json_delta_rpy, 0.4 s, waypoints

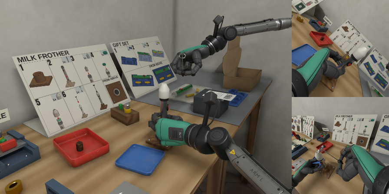R 534 -90 190, -9 66 -74, 98 19 5, 1, tips 18 35 106, 20 57 108, 7 45 63, -10 43 56, -22 42 51. L 526 36 88, 63 -76 -18, -77 -64 0, 17, tips 15 -31 124, 24 -63 125, 6 -63 125, -10 -43 56, -22 -41 51. Base. Camera 196 570 383, 56 -75 -34, -81 -59 -2

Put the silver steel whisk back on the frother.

{"right": {"position": {"x": -2.2, "y": 25.3, "z": 17.6}, "rotation": {"roll": 13.0, "pitch": 2.9, "yaw": -1.3}, "grip": 0.00, "thumb": {"thumb_x": 2.0, "thumb_y": 6.0, "thumb_z": -2.0}, "index": {"index_x": 0.2, "index_y": -6.3, "index_z": -3.2}, "middle": {"middle_x": 0.0, "middle_y": 0.0, "middle_z": -0.1}, "ring": {"ring_x": -0.2, "ring_y": -0.2, "ring_z": 0.1}, "little": {"little_x": 0.7, "little_y": 0.2, "little_z": 0.6}}, "left": {"position": {"x": 0.0, "y": 0.0, "z": 0.2}, "grip": 0.02, "thumb": {"thumb_x": 1.9, "thumb_y": -20.2, "thumb_z": -6.4}, "index": {"index_x": -0.5, "index_y": 8.6, "index_z": -2.9}, "middle": {"middle_x": -0.3, "middle_y": 10.6, "middle_z": -4.6}, "ring": {"ring_x": -0.1, "ring_y": -0.2, "ring_z": -0.1}, "little": {"little_x": 0.5, "little_y": 0.4, "little_z": 0.2}}}
